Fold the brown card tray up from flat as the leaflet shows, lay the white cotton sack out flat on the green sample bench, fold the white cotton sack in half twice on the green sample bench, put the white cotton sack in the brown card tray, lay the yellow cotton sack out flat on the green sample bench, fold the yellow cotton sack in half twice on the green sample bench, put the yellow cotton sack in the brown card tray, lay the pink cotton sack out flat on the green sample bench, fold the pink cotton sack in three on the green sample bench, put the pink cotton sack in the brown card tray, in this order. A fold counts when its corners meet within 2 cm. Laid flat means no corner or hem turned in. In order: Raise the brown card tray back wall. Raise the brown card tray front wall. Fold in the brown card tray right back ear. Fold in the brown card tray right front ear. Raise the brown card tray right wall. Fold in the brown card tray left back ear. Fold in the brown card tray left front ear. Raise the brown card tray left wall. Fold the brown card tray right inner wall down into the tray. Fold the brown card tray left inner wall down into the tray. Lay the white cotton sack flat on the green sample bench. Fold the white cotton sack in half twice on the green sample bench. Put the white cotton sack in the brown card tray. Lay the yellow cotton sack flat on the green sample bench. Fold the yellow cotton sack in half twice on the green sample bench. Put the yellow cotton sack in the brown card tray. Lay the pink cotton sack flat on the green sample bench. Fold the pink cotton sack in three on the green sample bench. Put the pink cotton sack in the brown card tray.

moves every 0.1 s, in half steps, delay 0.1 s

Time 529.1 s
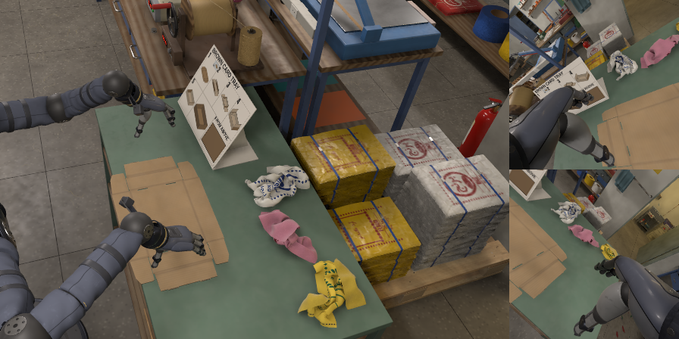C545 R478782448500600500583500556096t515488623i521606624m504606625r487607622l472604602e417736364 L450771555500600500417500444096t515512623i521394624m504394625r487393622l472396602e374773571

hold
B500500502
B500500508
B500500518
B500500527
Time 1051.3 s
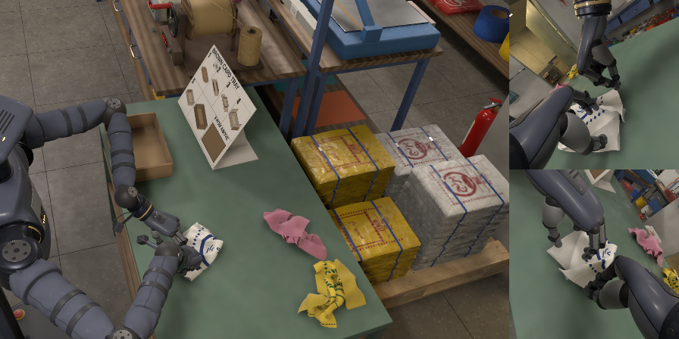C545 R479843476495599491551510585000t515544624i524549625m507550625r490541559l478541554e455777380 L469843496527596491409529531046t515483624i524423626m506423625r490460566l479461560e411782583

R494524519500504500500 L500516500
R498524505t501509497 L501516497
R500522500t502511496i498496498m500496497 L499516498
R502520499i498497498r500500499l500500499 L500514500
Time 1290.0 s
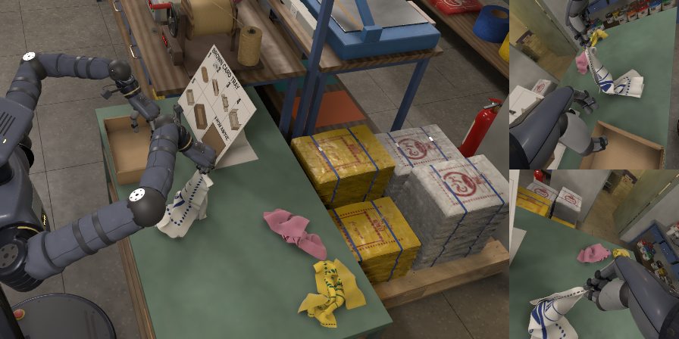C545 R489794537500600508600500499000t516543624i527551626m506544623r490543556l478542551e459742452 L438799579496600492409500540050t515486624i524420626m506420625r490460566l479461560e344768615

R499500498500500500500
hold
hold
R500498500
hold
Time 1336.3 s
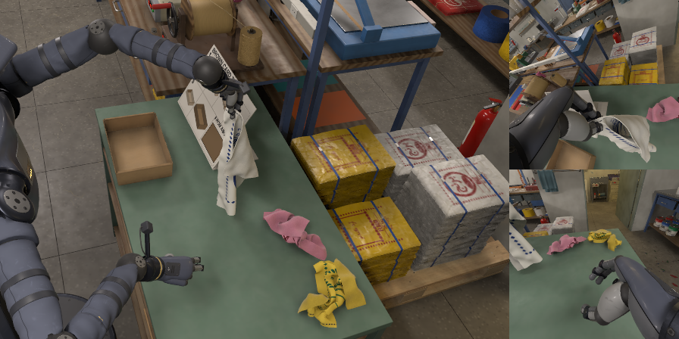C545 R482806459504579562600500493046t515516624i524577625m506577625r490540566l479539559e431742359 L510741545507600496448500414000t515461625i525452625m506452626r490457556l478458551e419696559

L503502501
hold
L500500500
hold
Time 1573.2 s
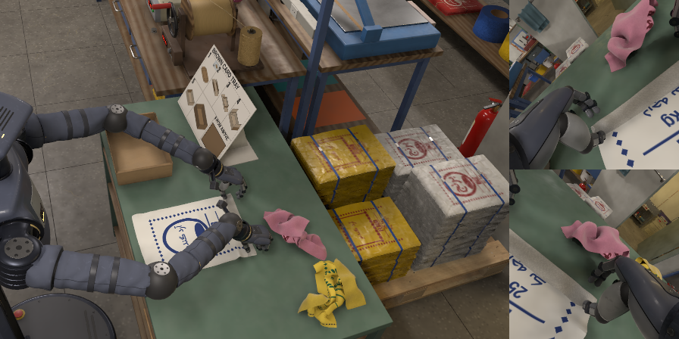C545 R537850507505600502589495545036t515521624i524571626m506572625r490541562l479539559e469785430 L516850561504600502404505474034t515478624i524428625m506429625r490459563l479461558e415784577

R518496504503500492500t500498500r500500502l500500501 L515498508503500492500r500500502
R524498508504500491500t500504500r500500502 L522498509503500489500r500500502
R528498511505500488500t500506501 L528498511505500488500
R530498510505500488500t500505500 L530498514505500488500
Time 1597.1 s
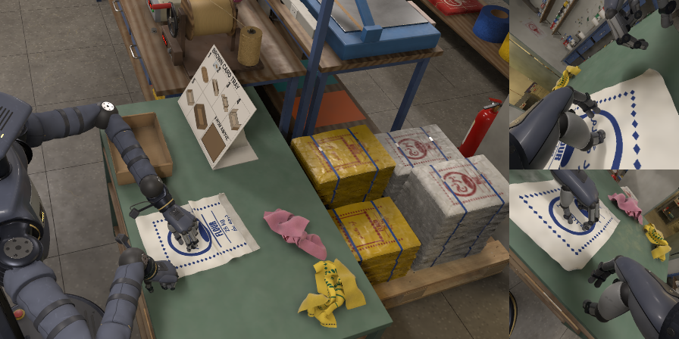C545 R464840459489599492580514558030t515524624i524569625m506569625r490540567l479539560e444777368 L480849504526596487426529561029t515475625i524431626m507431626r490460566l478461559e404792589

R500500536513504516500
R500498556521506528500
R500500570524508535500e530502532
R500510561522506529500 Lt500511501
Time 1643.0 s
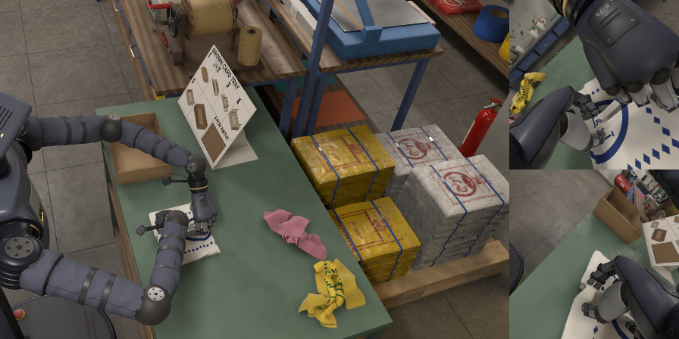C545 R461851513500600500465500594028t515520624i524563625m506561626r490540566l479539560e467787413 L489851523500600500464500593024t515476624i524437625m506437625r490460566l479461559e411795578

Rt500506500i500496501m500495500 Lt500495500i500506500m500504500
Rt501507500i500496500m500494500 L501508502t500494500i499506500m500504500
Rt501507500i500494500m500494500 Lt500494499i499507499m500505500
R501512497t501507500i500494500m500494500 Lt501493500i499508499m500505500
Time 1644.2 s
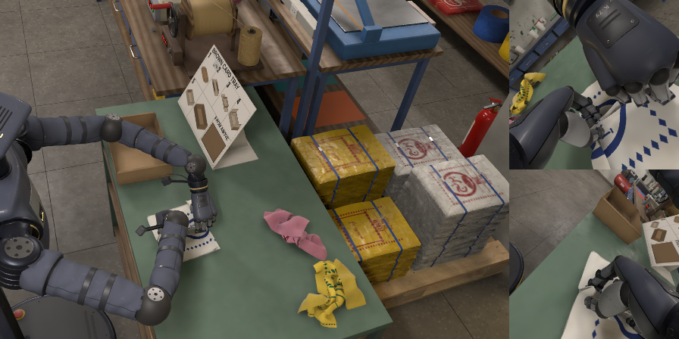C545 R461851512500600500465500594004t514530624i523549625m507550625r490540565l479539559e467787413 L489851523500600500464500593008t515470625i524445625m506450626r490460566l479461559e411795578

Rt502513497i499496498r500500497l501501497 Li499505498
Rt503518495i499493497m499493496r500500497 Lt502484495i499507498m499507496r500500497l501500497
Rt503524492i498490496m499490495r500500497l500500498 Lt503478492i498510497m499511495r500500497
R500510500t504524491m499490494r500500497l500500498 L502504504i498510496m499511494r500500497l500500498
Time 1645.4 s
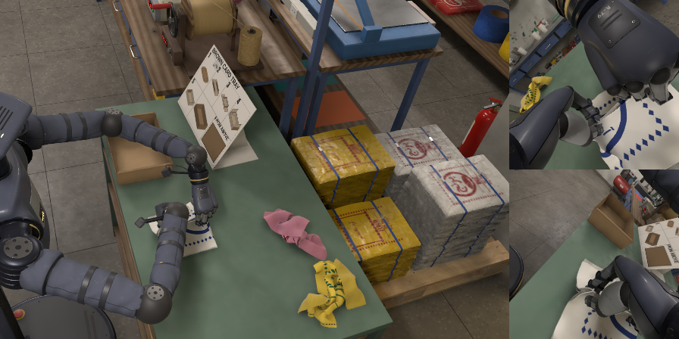C545 R461841513500600501465499593002t515532625i523549625m507549625r490541557l478541551e468783412 L489840523500600500464500593001t515465624i522448625m507450626r490459557l479459552e412791579

Rt502527491i498487495m497488494 Lr500499499
Rt502527490 Li499511496
Rm499487493 Lr500499499
hold
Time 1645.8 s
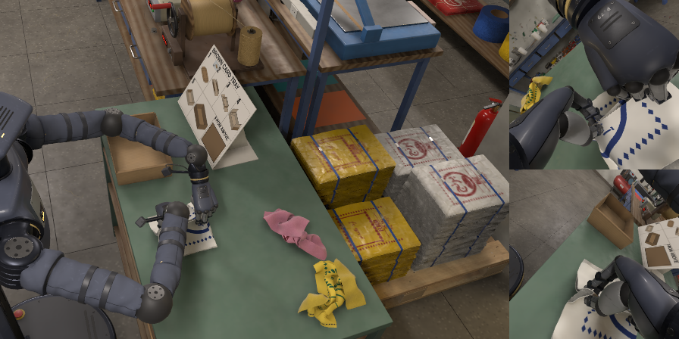C545 R461841513500600500465500593001t515532625i525547625m505549626r490543556l478541551e468783412 L489840524500600500464500593001t515465624i524448625m507450626r490458556l478458551e412791580

Rt503528489 Lm498513493
Lt502475490
Li496510496
hold
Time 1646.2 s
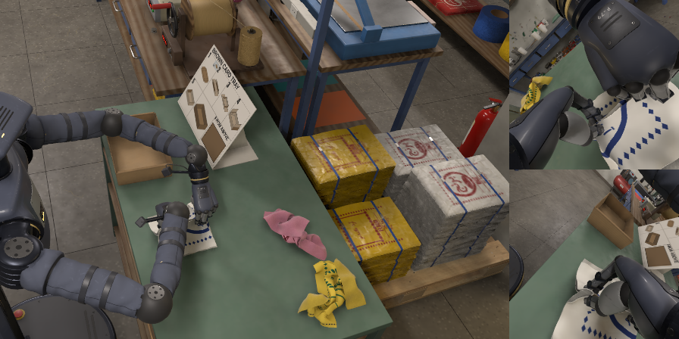C545 R461841513500600500465500594001t515532625i525547625m507549626r490543556l478541551e468783412 L489840523500600500464500593001t516465625i524449625m508450626r490457556l478458551e412791580

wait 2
Lt502474490i498511495r500499500
hold
R499492498500498500500 L500490500
R497470495500496500500 L497470499500496500500m496513493
R495444491500492500500 L493444499497492499500i496510496
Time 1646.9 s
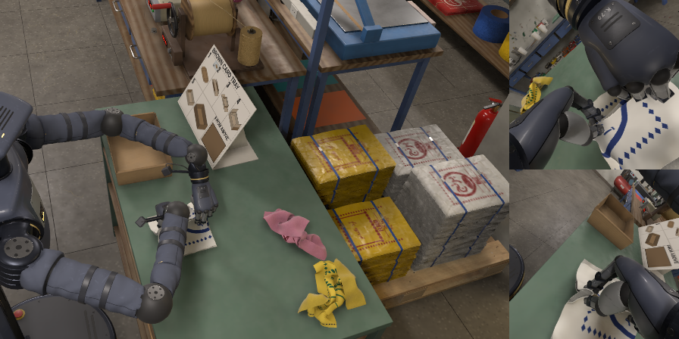C545 R461839512499600500464500593001t515532625i525547625m507549626r490543556l478541551e468783412 L489839523500600500464500593001t516466625i525449625m509450626r490457556l478458551e412790580

R493416486503486501500e503462487 L488418499497488499500e489454528
R487406475504480503500e499462480 L478408493500482500500e489446531
R479416459505472506500e494476467 L463416485505472504500
R470434446508464507500 L450432476508464507500m496513493
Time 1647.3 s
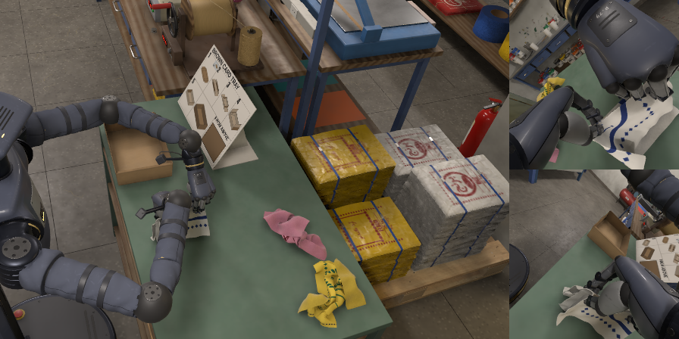C545 R459822508498600502453497588001t515532625i525547625m507549626r490543556l478541551e468776409 L485822522500600499453501588001t515466625i523449625m508450626r490457556l478458551e410782585

R467442436509460509500 L442442469508460507500
R463452431510458511500 L436452463509458509500
R458468427509458513500 L428466456511458512500
R452482423510460515500 L420480449511460517500
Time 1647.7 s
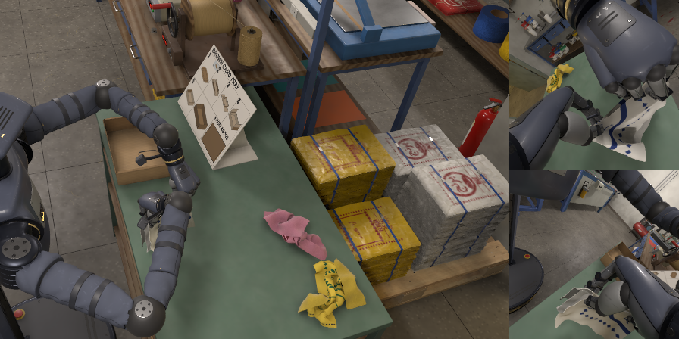C545 R451810494490599509429487569001t516532625i525547625m507549626r490543556l478541551e465775400 L472810516494600505429492570001t515466625i523449625m508450626r490457556l478458551e406771590

R448492421509462518500e477514451 L416490442511462517500
R447498419507462519500e476512454 L414494436509462518500
R446500420508462521500e476514456 L412496437510462520500
R449498427509464518500 L418498445509464518500
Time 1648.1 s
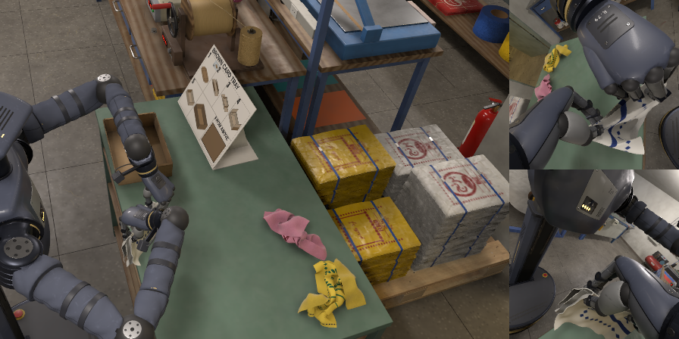C545 R439808477476596511415473545001t516532625i525547625m507549626r490543556l478541551e460779389 L453808503479597509414478546001t515466625i523449625m508450626r490457556l478458551e409761586

R459498442507472514500 L435498457507472514500e524468459
R474500462503480510500 L457498473505482511500
R489502483 L480500488503490505500
R496502497
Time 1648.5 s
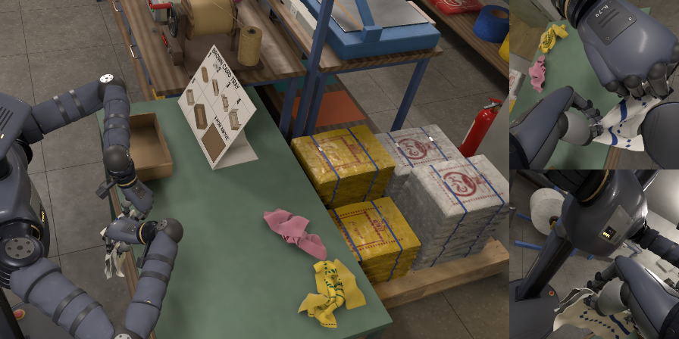C545 R431807466465593511411464527001t516532625i525547625m507549626r490543556l478541551e456781382 L440807495469595509410468528001t515466625i523449625m508450626r490457556l478458551e414755578

hold
hold
L500498500
B500500504
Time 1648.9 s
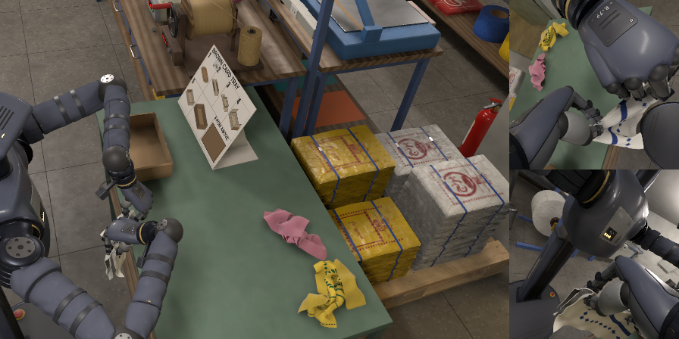C545 R431808466465593510411464527001t516532625i525547625m507549626r490543556l478541551e456781382 L440807495469595509409468527001t515466625i523449625m508450626r490457556l478458551e415755577

B500500514
B500500528
L498500505 B500500540
B500500551
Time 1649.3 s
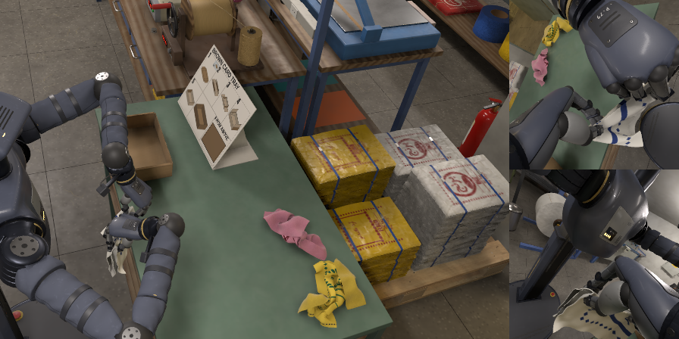C545 R431808470464593508410464522001t516532625i525547625m507549626r490543556l478541551e459781387 L439807500468595507408468522001t515466625i523449625m508450626r490457556l478458551e411755579

R499500503 B500500560
R498500501500498500500 B500500567
B500500572
L499500503 B500500575
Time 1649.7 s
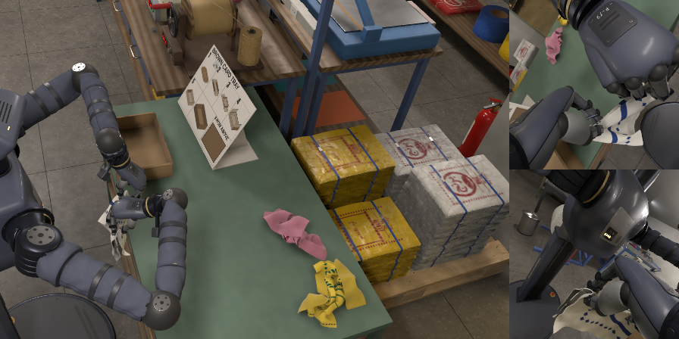C545 R430808486464593501407464504001t516532625i525547625m507549626r490543556l478541551e473781407 L432807516468595501405468505001t515466625i523449625m509450626r490457556l478458551e391755588

Lm496514493 B500500576
R500498500 B500500574
B500500570
Li497511495m497514492 B500500564
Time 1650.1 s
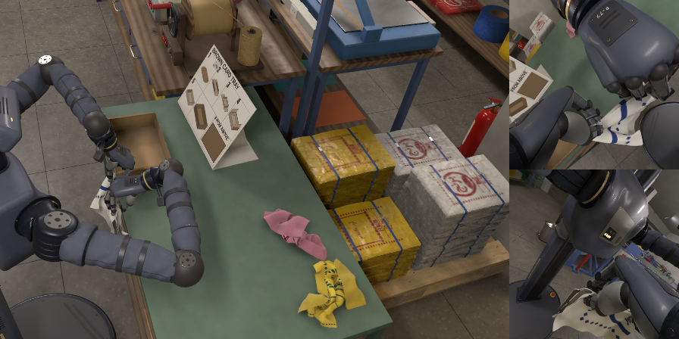C545 R426807504464593493408463483001t516532625i525547625m507549626r490543556l478541551e485781437 L420807533468595494407468483001t515466625i523449625m508450627r490457556l478458551e364755595

B500500556
B500500546
B500500535
L501500497 B501500523
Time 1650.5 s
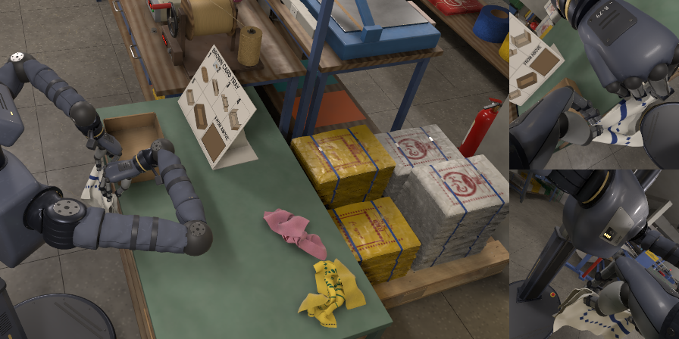C545 R420807515466593487412464469001t516532625i525547625m507549626r490543556l478541551e489781461 L410807544470595489411468469001t514466625i522449625m506450627r490457556l478458551e343755595

hold
R503502496 L504500498
hold
hold
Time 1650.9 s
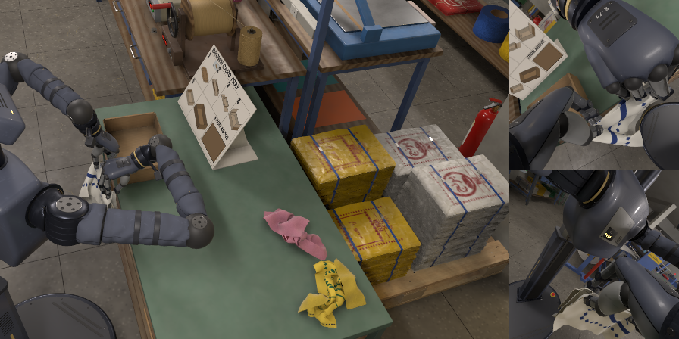C545 R419808517466593486413464466001t516532625i525547625m507549626r490543556l478541551e490781467 L408807545470595488412468466001t514466625i522450625m506450627r490457556l478458551e338755595

hold
hold
hold
hold
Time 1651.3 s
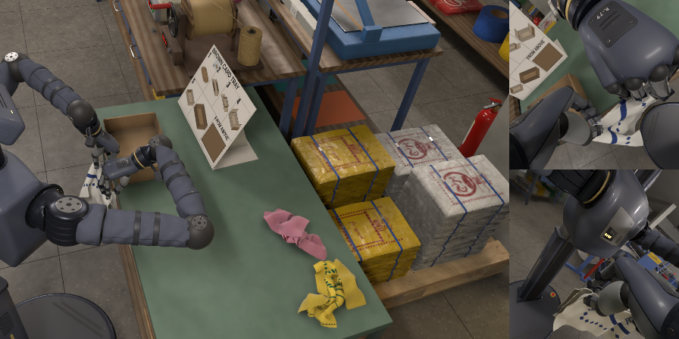C545 R419808517466593486413464466001t516532625i525547625m507549626r490543556l478541551e490781466 L408807545470595488412468466001t514466625i522450625m506450627r490457556l478458551e339755595

hold
hold
hold
hold
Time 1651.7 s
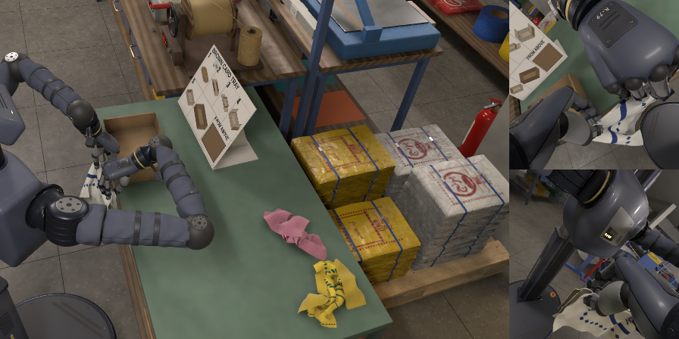C545 R419808517466593486413464466001t516532625i525547625m507549626r490543556l478541551e490781466 L409807545470595488412468466001t514466625i522450625m506450627r490457556l478458551e339755595

hold
hold
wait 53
R501518497499500503500 L501518497499500503500
R502540495 L502540495
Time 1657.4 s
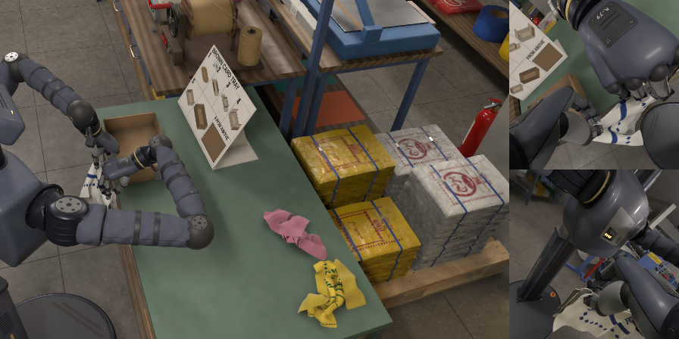C545 R419808517466593486413464466001t516532625i525547625m507549626r490543556l478541551e490781466 L409807545470595488412468466001t514466625i522450625m506450627r490457556l478458551e339755595

R505562493498500505500 L504564491498500505500
R507576492499502507500 L506578490498500505500
R512578492 L512580492499500503500
R520572494500500500500e498512487 L520572494
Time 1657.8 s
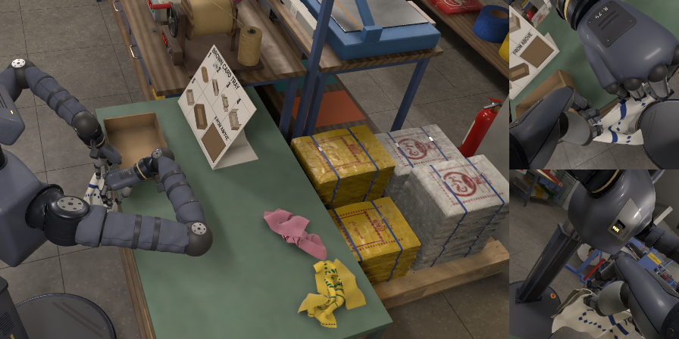C545 R420820516462592485415460467001t516532625i525547625m507549626r490543556l478541551e489787463 L409820544466593487413464466001t514466625i522450625m506450627r490457556l478458551e342762594

R535556502503500492500e500502491 L533556503503500492500
R549538513507500483500 L548542511507500483500
R555532515508500480500 L555534515510500479500
R557530516509500478500 L557530516509500478500
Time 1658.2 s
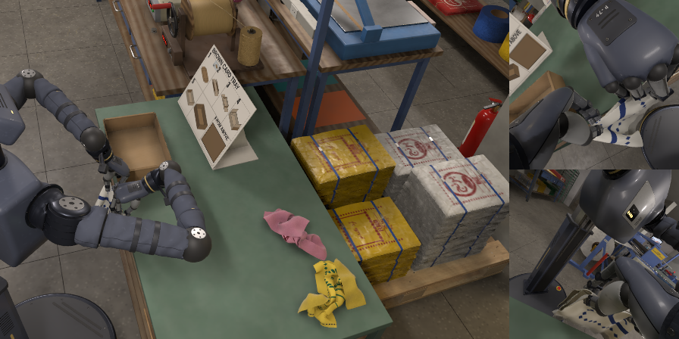C545 R427833516467594487413465467001t516532625i525547625m507549626r490543556l478541551e489788461 L417833544471595489411469466001t514466625i522450625m506450627r490457556l478458551e347770593

R560526517508500476500 L558526517509500478500e514518493
R559524519508500476500 L559524519508500476500e512516494
R559522519511500477500e502490499 L559522519510500475500e512522492
R559520519511500477500 L557520520510500475500
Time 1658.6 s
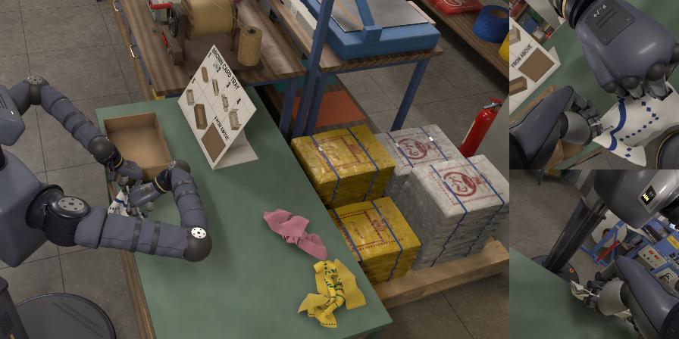C545 R441839520483598493408482465001t516532625i525547625m507548626r490543556l478541551e489788461 L430839548487599495407486465001t514465625i522450625m506450627r490457556l478458551e350774591

R555518519509500478500 L555518519509500478500
R549518518506498481500 L552518518508500480500
R550514519507500483500 L551512521507500483500
R548512518506500486500 L548512520505500484500
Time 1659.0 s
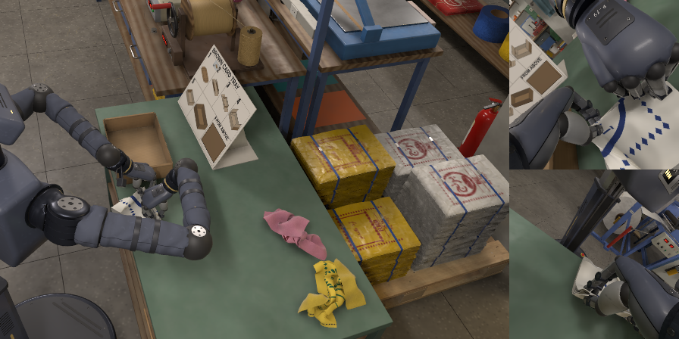C545 R452843524497600499407497464001t516532625i525547625m507548626r490543556l478541551e489786461 L441843551501600501406502465000t514465625i522450625m506450627r490457556l478458551e353780589

R545510518506500486500 L546510519505500484500
R542508517506500486500 L543510518506500486500e514516488
R536508513504500487500 L536508513505500488500e512514489
R525506510502500490500 L525506510503500489500e508508494
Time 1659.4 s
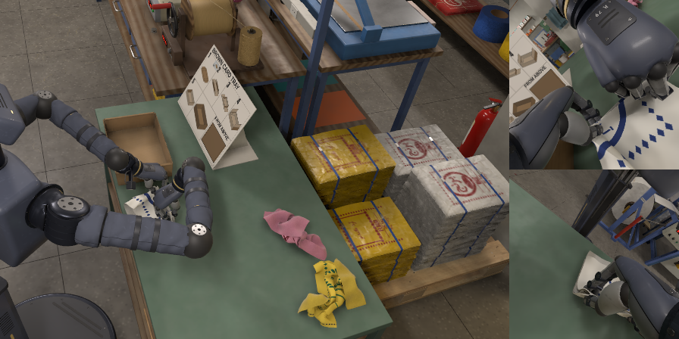C545 R464846528510599504407510465001t516531625i525547625m507548626r490543556l478541551e489786462 L454846556514599506407515465000t514465625i522450625m506450627r490457556l478458551e356784586

R513502507502500495500 L513502507e503508496
R504500503 L504500503e502502499
hold
hold
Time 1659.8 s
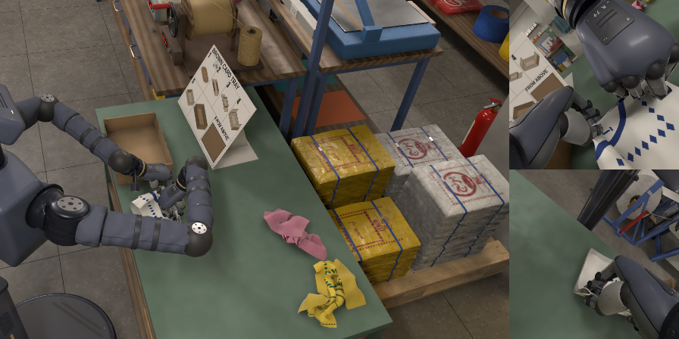C545 R468847530514599505408515465001t516531625i525547625m507548626r490543556l478541551e489785463 L457847558518598507408519466000t514465625i522450625m506450627r490457556l478458551e357785585

hold
hold
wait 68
R499496498501500502500 L498496501499500503500
R492478497497500508500e502488499 L493478499497498508500
